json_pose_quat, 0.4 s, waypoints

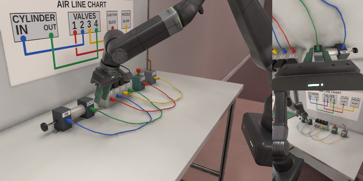R 720 69 95, 32 -12 -94, 35 93 0, 32. Camera 424 852 419, 19 -92 -33, -98 -20 0
{"arm": {"position": [0.720, 0.069, 0.095], "rotation": [0.171, 0.178, 0.969, -0.031], "gripper": 0.032}}

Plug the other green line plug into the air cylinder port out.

{"arm": {"position": [0.651, 0.096, 0.154], "rotation": [0.170, 0.178, 0.969, -0.032]}}
